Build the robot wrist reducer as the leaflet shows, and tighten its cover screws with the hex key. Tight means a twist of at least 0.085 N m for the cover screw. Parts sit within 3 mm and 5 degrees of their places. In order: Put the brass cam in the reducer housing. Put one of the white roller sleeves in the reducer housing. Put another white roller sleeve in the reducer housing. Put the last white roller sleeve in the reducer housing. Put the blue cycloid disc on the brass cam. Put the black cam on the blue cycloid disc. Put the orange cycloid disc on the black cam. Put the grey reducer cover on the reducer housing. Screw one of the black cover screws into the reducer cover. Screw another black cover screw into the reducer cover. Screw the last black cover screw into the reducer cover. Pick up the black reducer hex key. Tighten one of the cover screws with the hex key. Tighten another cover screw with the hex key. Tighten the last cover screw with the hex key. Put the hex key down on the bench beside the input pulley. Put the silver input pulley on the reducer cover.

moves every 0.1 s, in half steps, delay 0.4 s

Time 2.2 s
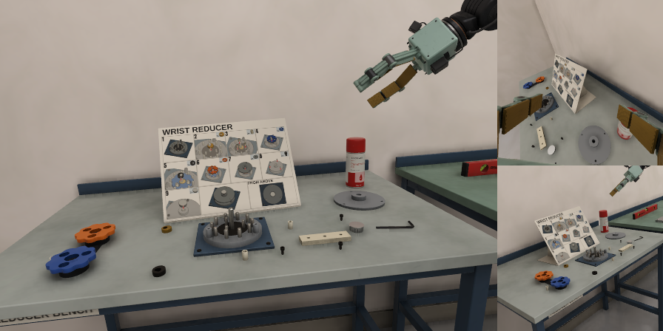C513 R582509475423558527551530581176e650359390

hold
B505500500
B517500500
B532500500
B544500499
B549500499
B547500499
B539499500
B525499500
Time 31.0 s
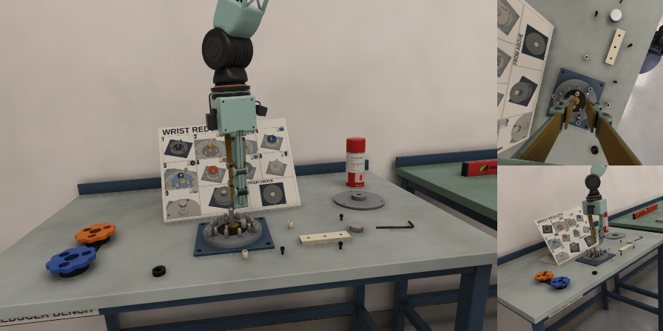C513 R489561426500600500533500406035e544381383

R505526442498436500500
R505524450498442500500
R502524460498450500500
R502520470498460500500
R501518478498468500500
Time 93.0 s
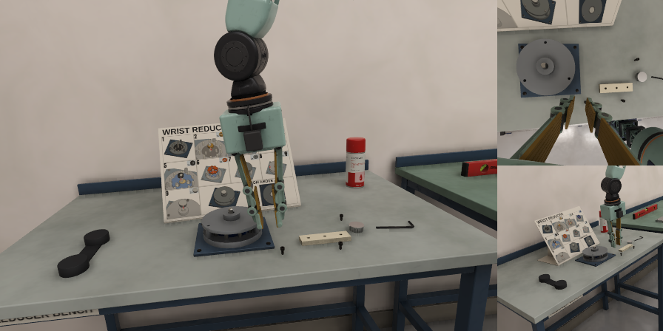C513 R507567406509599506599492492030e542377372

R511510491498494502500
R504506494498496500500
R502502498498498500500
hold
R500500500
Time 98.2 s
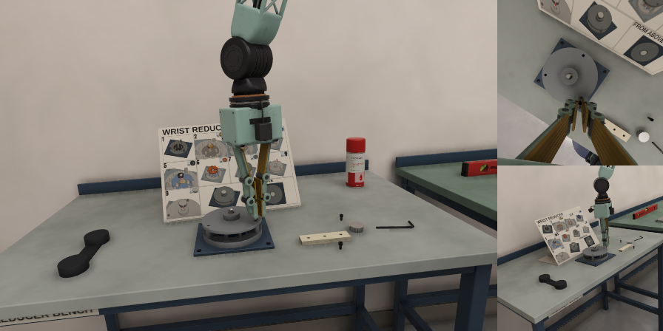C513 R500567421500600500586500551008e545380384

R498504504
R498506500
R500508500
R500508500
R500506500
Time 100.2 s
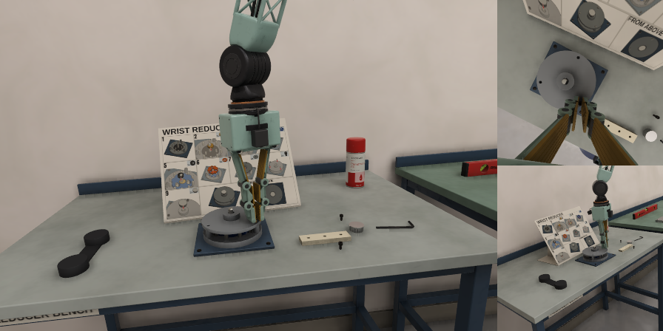C513 R499570423500600499594500535008e543383386

R500500500500576500500
R500500500500578500500
R500500500500578500500
R500500500500578500500
R500500500500578500500
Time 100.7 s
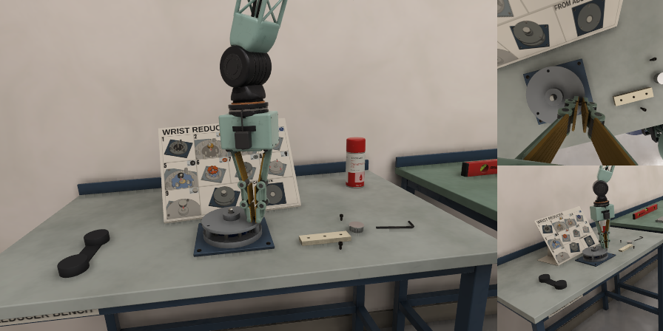C513 R499571423500600500593500463008e543383386

R500500500500578500500
R500500500500578500500
R500500500500578500500
R500500500500576500500
R500500500500576500500
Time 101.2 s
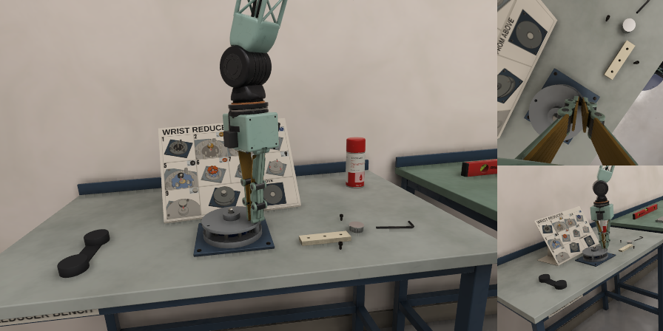C513 R499571423500600500543500410008e543383386

R500500500500578500500
R500500500500578500500
R500500500500578500500
R500500500500578500500
R500500500500578500500
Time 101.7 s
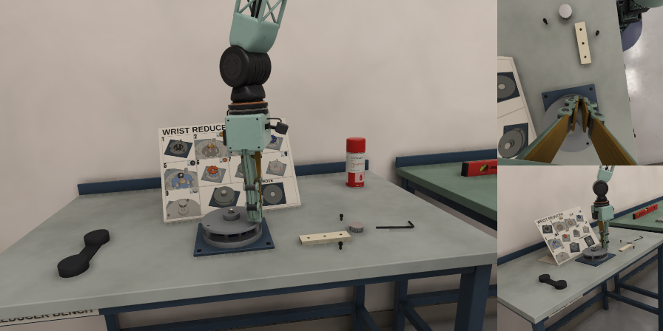C513 R499571423500600500471500404008e543383386

R500500500500578500500
R500500500500578500500
R500500500500578500500
R500500500500576500500
R500500500500576500500
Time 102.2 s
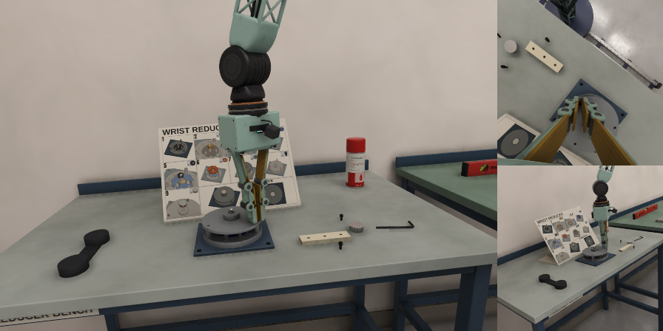C513 R499571423500600500413500450008e543383386

R500500500500578500500
R500500500500578500500
R500500500500578500500
R498500500500578500500
R498500500500578500500
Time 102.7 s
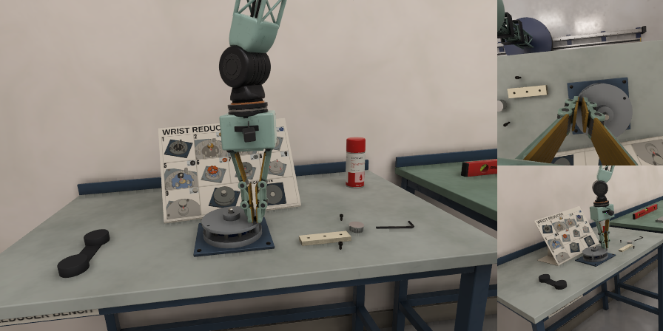C513 R499571423500600500402500522008e543383386

R500500500500578500500
R500500500502578500500
R500500500502576500500
R500500500500576500500
R500500502500578500500
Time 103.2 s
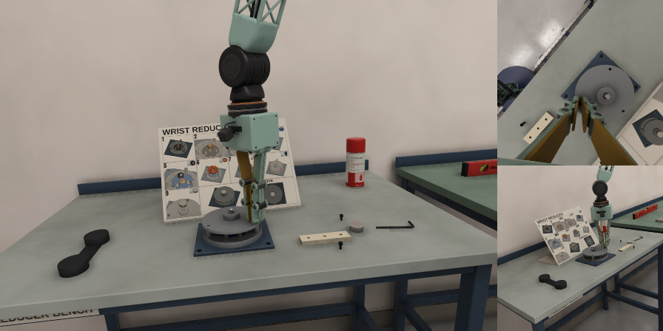C513 R499571423501600500444501583008e542383386

R500500500500578500500
R500502500500574500511
R500502500500546500500
R500500500500516500500
hold
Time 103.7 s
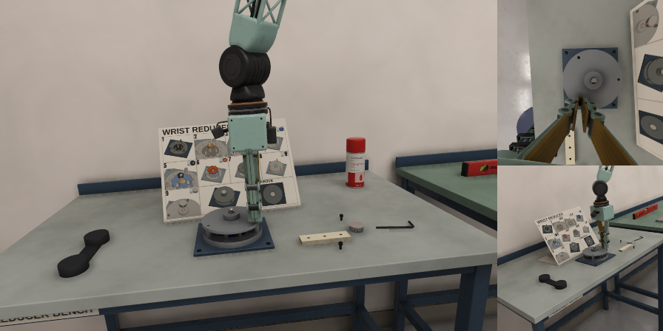C513 R499571423500600500515500599008e543383386

hold
R500500500
hold
hold
R500490500
R500478500500498500500
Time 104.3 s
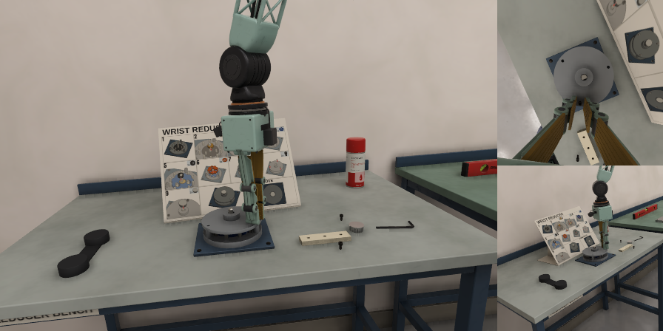C513 R499571423500600500542500591020e543383386

R504472498500490500500
R510474499500476500510
R520480495500460500500
R531484490500448500500
R543490486500440500500
R549494485500438500500
